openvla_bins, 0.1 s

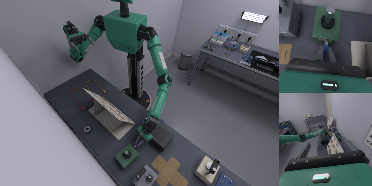R -381 -331 927, 66 69 -30, -73 50 -46, 110. L -10 360 949, -45 82 37, -66 -58 48, 15. Base. Camera 1879, 1 -66 -75

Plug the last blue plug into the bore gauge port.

128 128 128 128 128 128 255 128 131 131 130 130 124 0 128 128 128
